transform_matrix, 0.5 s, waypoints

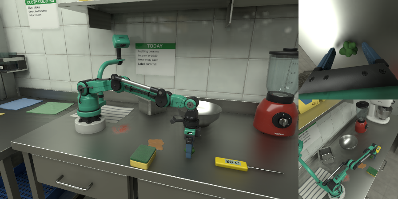R 490 -91 26, 2 -1 -100, 0 100 -1, 64. Camera 525 -696 402, -29 91 -30, 95 30 0
matrix: -1.000 0.003 0.022 0.490 0.002 1.000 -0.007 -0.091 -0.022 -0.007 -1.000 0.026; gripper: 0.064

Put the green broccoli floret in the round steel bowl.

gripper: 0.027
